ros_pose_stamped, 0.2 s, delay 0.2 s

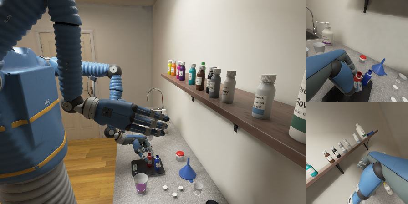R 649 -245 515, 81 43 -40, 50 -86 8, 154, tips 26 -17 196, 37 167 199, 7 168 200, -22 168 194. L 691 66 90, 48 -50 -72, -72 -70 0, 15, tips 26 -45 197, 29 -100 200, 11 -72 101, -19 -69 90. Camera 553 -909 781, 16 94 -29, 99 -17 0
right_pose: {position: {x: 0.6495, y: -0.2449, z: 0.5149}, orientation: {x: -0.802, y: -0.242, z: -0.535, w: 0.108}}
right_gripper: {position: 0.1536}
right_thumb: {thumb_x: 0.0263, thumb_y: -0.0172, thumb_z: 0.1964}
right_index: {index_x: 0.0371, index_y: 0.1670, index_z: 0.1985}
right_middle: {middle_x: 0.0070, middle_y: 0.1678, middle_z: 0.1996}
right_ring: {ring_x: -0.0221, ring_y: 0.1684, ring_z: 0.1937}
left_pose: {position: {x: 0.6915, y: 0.0657, z: 0.0901}, orientation: {x: 0.854, y: -0.360, z: 0.346, w: 0.148}}
left_gripper: {position: 0.0153}
left_thumb: {thumb_x: 0.0262, thumb_y: -0.0450, thumb_z: 0.1972}
left_index: {index_x: 0.0286, index_y: -0.1003, index_z: 0.1997}
left_middle: {middle_x: 0.0113, middle_y: -0.0719, middle_z: 0.1011}
left_ring: {ring_x: -0.0193, ring_y: -0.0686, ring_z: 0.0899}

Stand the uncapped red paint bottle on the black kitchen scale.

right_pose: {position: {x: 0.6494, y: -0.2447, z: 0.5151}, orientation: {x: -0.802, y: -0.242, z: -0.535, w: 0.108}}
left_pose: {position: {x: 0.6916, y: 0.0659, z: 0.0900}, orientation: {x: 0.854, y: -0.360, z: 0.346, w: 0.148}}
left_gripper: {position: 0.0165}
left_thumb: {thumb_x: 0.0262, thumb_y: -0.0434, thumb_z: 0.1972}
left_index: {index_x: 0.0286, index_y: -0.1022, index_z: 0.2000}
left_middle: {middle_x: 0.0113, middle_y: -0.0720, middle_z: 0.1010}
left_ring: {ring_x: -0.0193, ring_y: -0.0687, ring_z: 0.0898}
